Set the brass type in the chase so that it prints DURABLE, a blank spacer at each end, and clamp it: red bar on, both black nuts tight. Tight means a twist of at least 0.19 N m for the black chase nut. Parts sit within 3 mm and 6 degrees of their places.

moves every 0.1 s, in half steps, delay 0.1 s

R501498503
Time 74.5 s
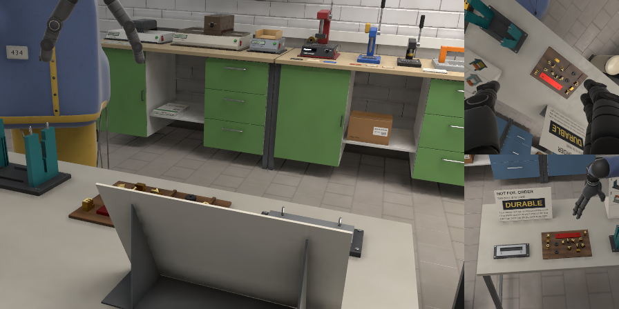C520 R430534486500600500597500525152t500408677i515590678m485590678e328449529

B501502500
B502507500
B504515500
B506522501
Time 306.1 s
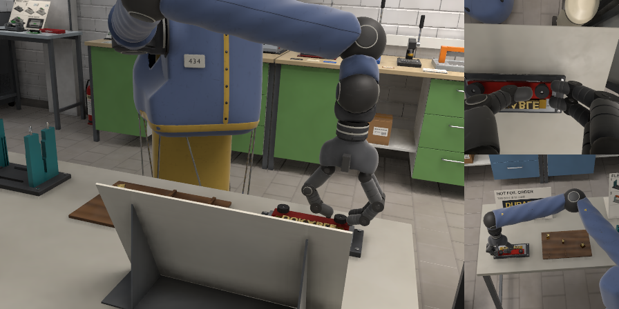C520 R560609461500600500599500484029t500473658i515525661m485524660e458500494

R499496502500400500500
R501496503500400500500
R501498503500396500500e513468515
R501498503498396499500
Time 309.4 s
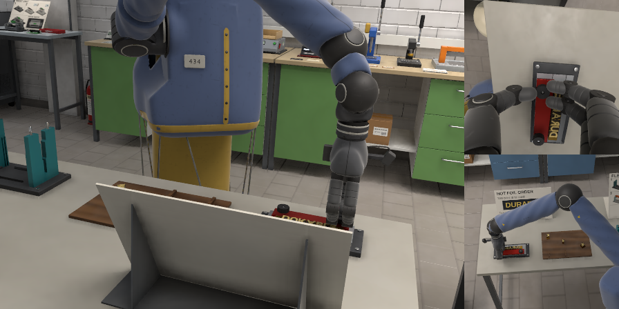C520 R560609461501600500458500409014t500481658i515516660m485518660e473466515

R499500502502612501500t500501499i500499499m500496499
R501500503502612501500t500503499i500497499m500496499
R501498503499610502500
R501498503499608502500
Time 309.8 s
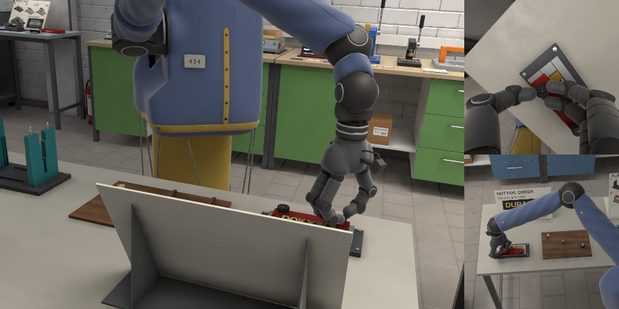C520 R560609460501600500405501470014t500480658i515517660m485515660e467474507

R500500504500606500500t500503499i500497499m500497499
R500500504502608501500t500504499
R500500504502610501500t500505498i500496499m500497499
R501500503500606500500m500497499
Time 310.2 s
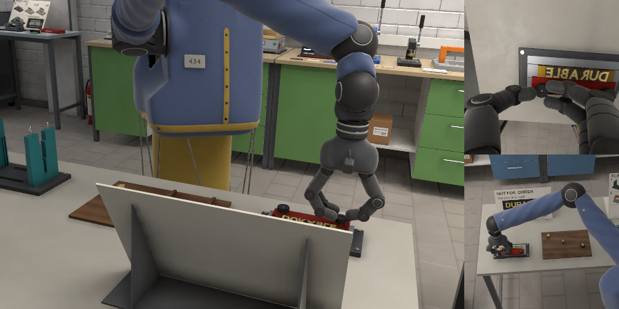C520 R560608461500600500413500549013t500480658i515516660m485514660e462484501

R500500504500594500500t500506497i500496498e495538482
R500500504502584501500t500507497m500496498e502522492
R500502504502584501500i500496498
R500502504502592501500t500508496
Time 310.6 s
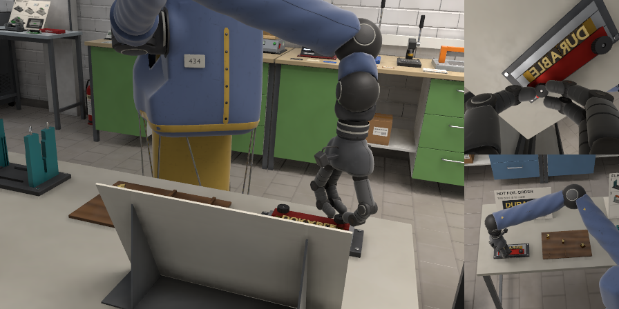C520 R560608460500600500465500594013t500480659i515516660m485514660e460490498

R498502504500598500500i500495498m500495498e498540486
R500502504500602500500t500509495i500495497m500495497
R500502504500604500500i500494497
R500502504502600501500
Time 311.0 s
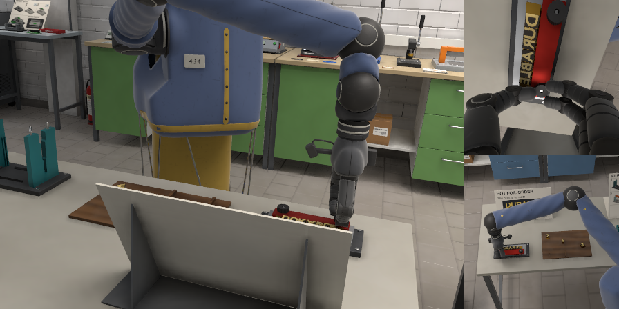C520 R560608460500600500539500592013t500480658i515516660m485514660e458497495

R500500504502598501500e500534491
R499500506500598500500
R499500506500598500500
R500500504500598500500
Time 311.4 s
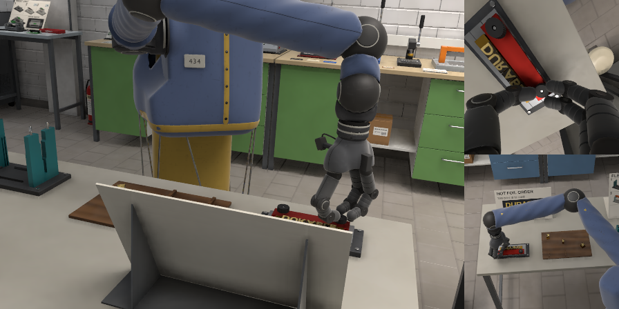C520 R560608460500600500591500541013t500480658i515516660m485515660e457504493

R500500504500598500500
R502500505500598500500e503530495
R502502505500596500500
R503500504500594500500e507514499
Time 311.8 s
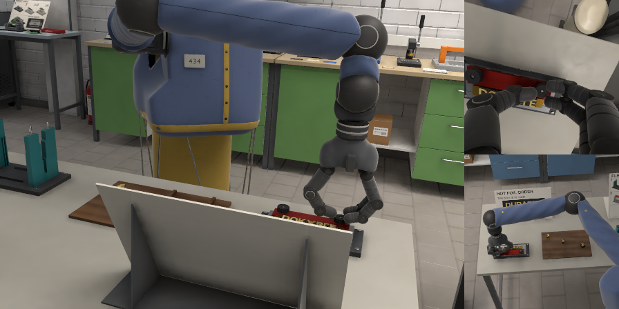C520 R560608460500600500595500469013t500481658i515516660m485515660e456510491

R501500503500594500500e506506501
R501500503500594500500e506504501
R501500503500580500500e504506500
R501500503500544500500
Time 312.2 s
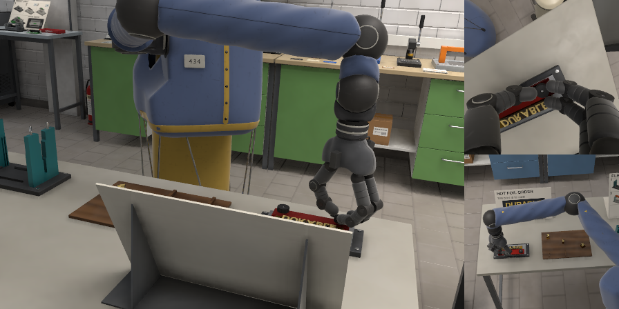C520 R560608461500600500552500415013t500481658i515516660m485515660e456510491

hold
hold
Rt500507496i500494497e505494503
R501500503500496500500t500503499i500498499m500497499
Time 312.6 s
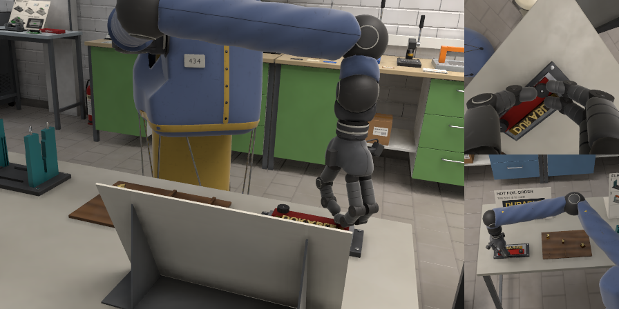C520 R560608461500600500542500409013t500481658i515516660m485515660e456510491

Rt500499500i500501500m500501500e506486505
R503500504500490500500t500498500i500502500m500502500e509472509
R505498503500456500500t500496500i500503500m500504500e516434521
R504496502500420500500t500495500i500505500m500505500e522420529
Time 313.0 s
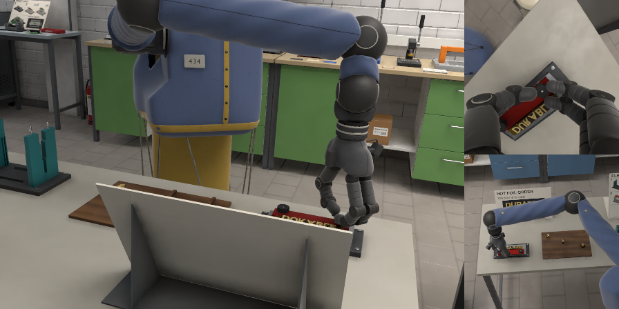C520 R560609461500600500549500413015t500479658i515518660m485517660e458501494

R501494503498404499500t500495500i500505500m500506500e515438523
R501496503500400500500t500498500
R501496503500398500500
R503498504500396500500e516468517
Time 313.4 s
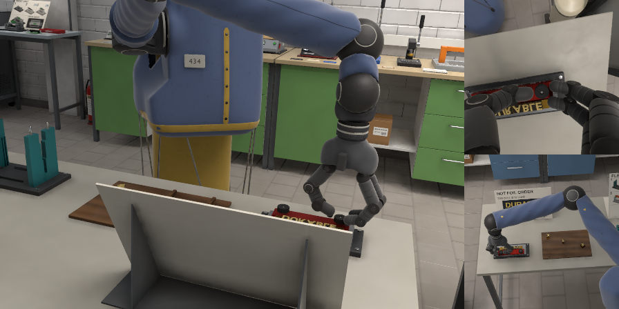C520 R560609461500600500594500467026t500475658i515523660m485523660e461490498

R501498503500406500500
R501500503500442500500
R501504503e502514496
hold
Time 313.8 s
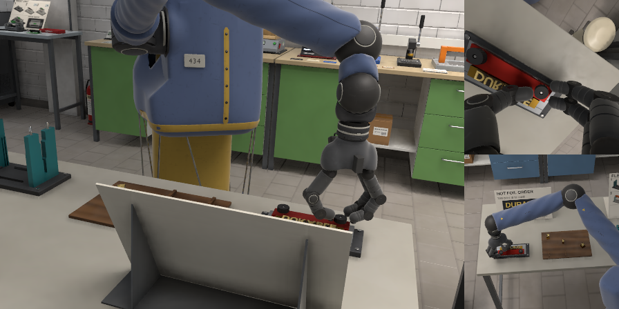C520 R560609461500600501598500521026t500475658i515523660m485523660e462486500

hold
hold
hold
Rt500507500i500495500m500495500
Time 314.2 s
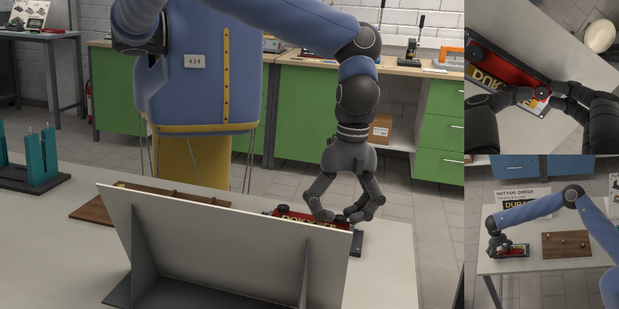C520 R560610461500600501598500521026t500475658i515523660m485523660e462486500

hold
Rt500501500i500495500m500495500
Rt500499500i500495500m500495500
Ri500495500m500495500
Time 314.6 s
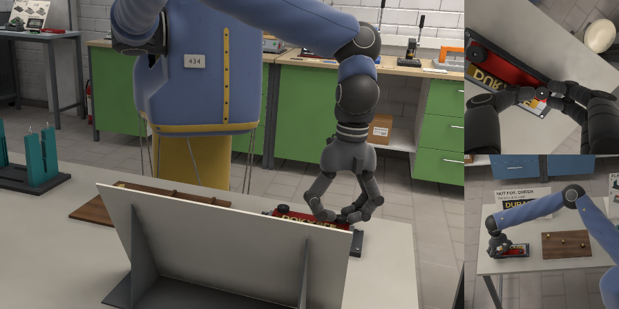C520 R559609461500600501598500520018t500478659i515518660m485518660e462486500

Ri500495500m500495500
R501498503500508500500i500495500m500501500
R501500503500538500500i500495500
R501500503500570500500i500495500
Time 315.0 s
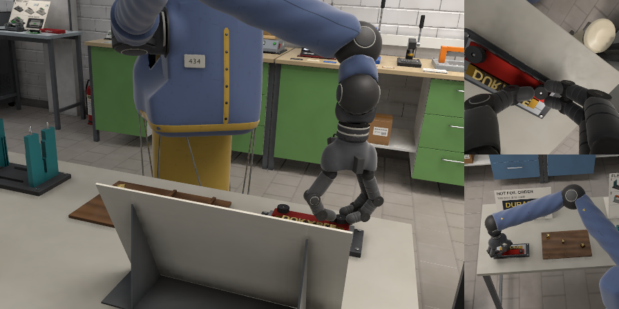C520 R560609461500600501599500515016t500476659i515513660m485516660e461488499

R500500500500584500500t500502500i500498500m500499500e490538484
R500500500500588500500t500507497i500498498m500495498
R498500499500590500500t500511495i500495496m500490496
R498500499500588500500t500514493i500492495m500487494e497536487
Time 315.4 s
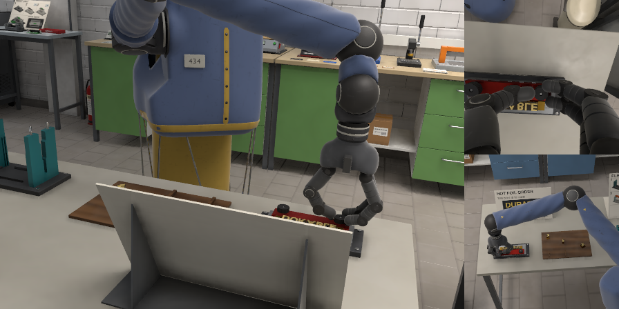C520 R560609461501600500589500454012t500479658i515510660m485517660e459496496

R498500499500588500500m500487493
R497500501500582500500t500513494i500491495m500486493
R496500500502552501500
R496500500m500485492
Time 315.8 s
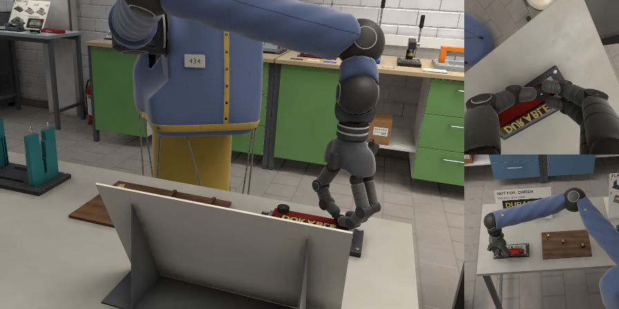C520 R560609461501600500547499412011t500480658i515510660m485518661e457501494

hold
hold
R496496500t500506497i500495498m500492497e506488505
R496490500t500499500i500499500m500499500e507478508
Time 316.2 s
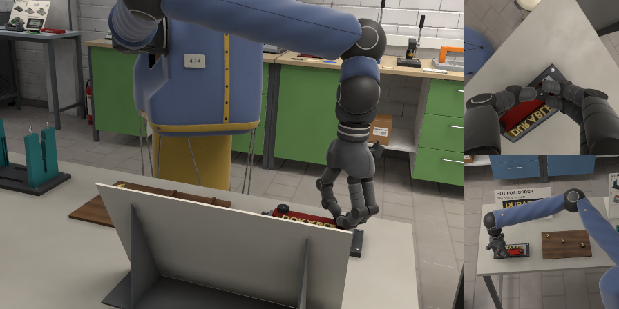C520 R560609461501600501545500411011t500480658i515509660m485518661e458500494

R496476500t500498500i500502500m500501500e505468512
R494456499500498500500t500497500i500503499m500503499e506448519
R479430497498480499500t500496500i500504499m500504499e495424524
R468414493498460499500t500491500i500516500m500510500e481420524
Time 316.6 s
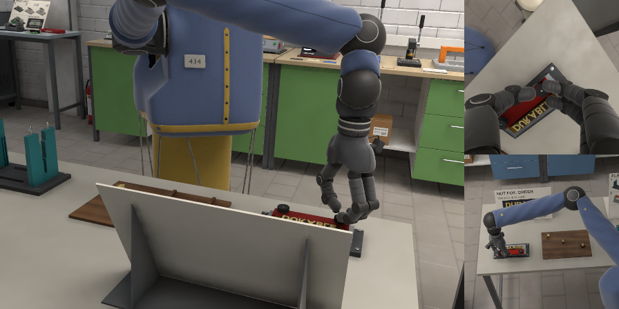C520 R559603460500600501547500412015t500478658i515511660m485520661e457487498

R455408491500444500500t500485502i500517501m500516502e471426523
R444410486500426500500t500485509i500523509m500518509e463426524
R443428485499420502500t500489508i500515507m500512507e463434524
R446458487499428502500i500511506e469458514
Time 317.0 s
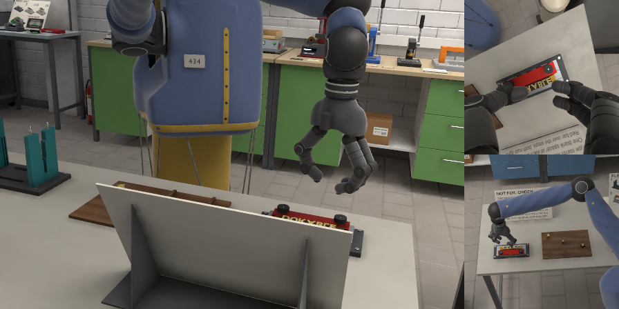C520 R548585457501600500582499443051t500462664i515533665m485537667e448470503

R463484493501450503500t500498502m500502501e479490501
R484494496502476501500t500497502
Rt500499501
R503498504t500501499
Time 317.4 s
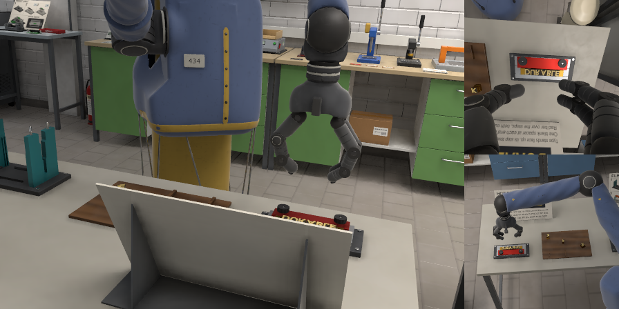C520 R542581455501600501595500470061t500457669i515540669m485540669e444468504

Rt500501499
hold
hold
hold
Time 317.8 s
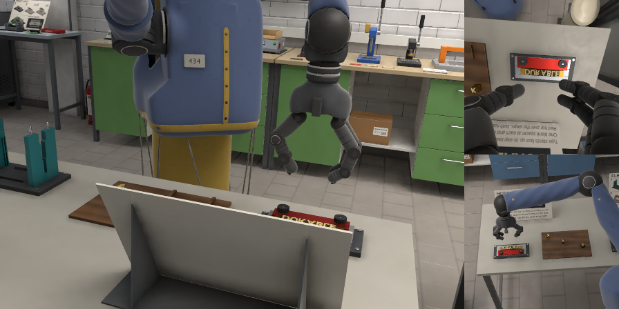C520 R542581456500600501595500470060t500458668i515540669m485541669e444468504

hold
hold
hold
hold
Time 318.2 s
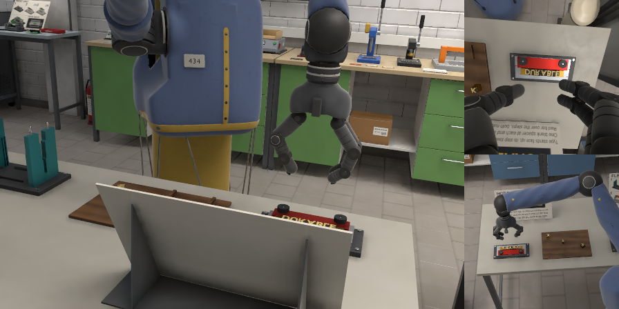C520 R542581456500600501595500470060t500458668i515540669m485541669e444468504

hold
hold
hold
hold
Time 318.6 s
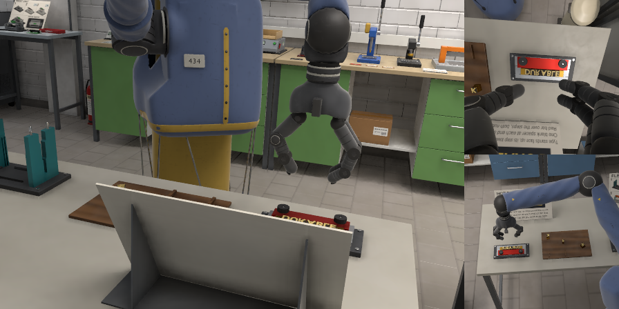C520 R542581456500600501595500470060t500458668i515540669m485541669e444468504

done
